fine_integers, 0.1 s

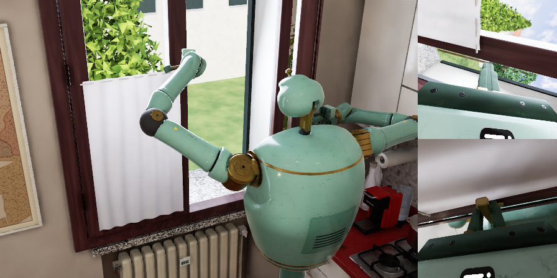R 262 -210 1620, -21 98 0, 0 0 -100, 18. L 545 213 1849, 94 -21 -27, 25 -13 96, 0. Camera -1184 898 2423, 82 -37 -44, -42 -91 0
26197,-21015,161991,-15616,-1678,1659,1774,54539,21272,184887,15781,11750,9732,0

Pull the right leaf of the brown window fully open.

25215,-25325,162158,-15611,-1743,1730,0,54439,21139,184940,15782,11754,9747,0
